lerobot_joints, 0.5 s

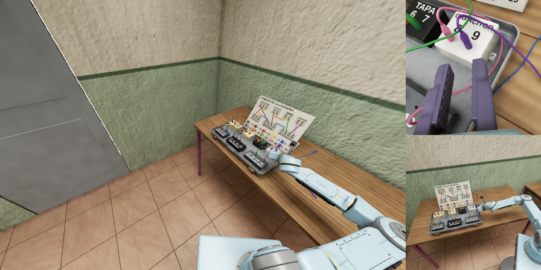R joints 79 96 89 122 48 -78 95, 600 -244 136, 84 -26 -47, -30 -95 1, 20. Torso joints 589. Base. Camera 25 190 746, 76 5 -65, 6 -100 0
{"j1.pos": 78.7, "j2.pos": 95.7, "j3.pos": 88.7, "j4.pos": 122.3, "j5.pos": 48.5, "j6.pos": -77.6, "j7.pos": 95.1, "grip.pos": 28, "t1.pos": 588.9, "forward.pos": 0.0, "left.pos": 0.0, "turn_left.pos": 0.0}

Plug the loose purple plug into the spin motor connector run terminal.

{"j1.pos": 83.8, "j2.pos": 80.9, "j3.pos": 88.6, "j4.pos": 117.1, "j5.pos": 81.0, "j6.pos": -62.8, "j7.pos": 68.8, "grip.pos": 28, "t1.pos": 588.7, "forward.pos": 0.0, "left.pos": 0.0, "turn_left.pos": 0.0}
